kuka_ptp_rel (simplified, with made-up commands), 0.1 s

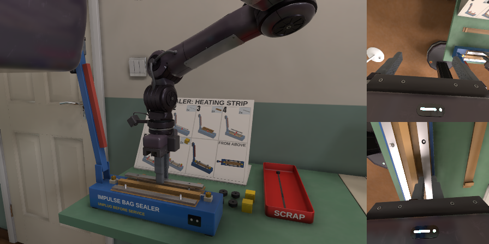R joints 78 31 -108 104 -69 -16 73, 391 -101 86, 0 0 -100, 100 -2 0, 15. L joints 140 44 -132 97 -82 33 132, 494 289 401, 0 0 -100, 0 -100 0, 110. Torso joints 831. Base. Camera -130 -349 341, 92 33 -18, 34 -94 0

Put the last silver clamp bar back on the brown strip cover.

R: GRIP(8.7)
